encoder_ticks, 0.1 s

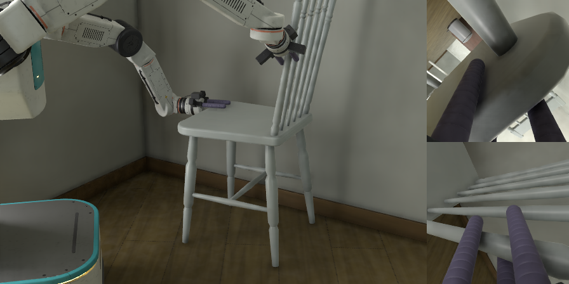R joints 123 -12 11 64 92 -39 -23, 852 124 711, 49 73 -48, 0 55 83, 34. L joints 78 34 -10 46 -90 105 -27, 741 530 445, 87 -50 1, 43 75 50, 48. Torso joints 380. Camera 315 -1495 1024, 17 93 -33, 98 -19 -2
3451,1912,2170,2773,3093,1608,1787,34,2940,2430,1936,2574,1019,3248,1740,48,380

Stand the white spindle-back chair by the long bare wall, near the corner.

3453,1913,2169,2776,3092,1610,1786,25,2936,2429,1942,2575,1033,3246,1734,38,381
